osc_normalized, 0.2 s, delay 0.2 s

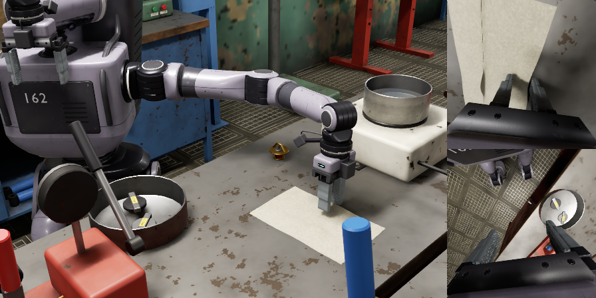R 335 66 326, 0 0 -100, 0 100 0, 94. L 359 699 25, 7 -4 -100, -74 67 -8, 36. Camera 1384 554 713, -88 -8 -47, -7 100 -4

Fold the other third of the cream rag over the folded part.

[0.000, 0.000, 0.000, 0.000, 0.000, 0.000, -1.00, 0.018, -0.014, -0.014, 0.013, 0.023, 0.000, 0.24]
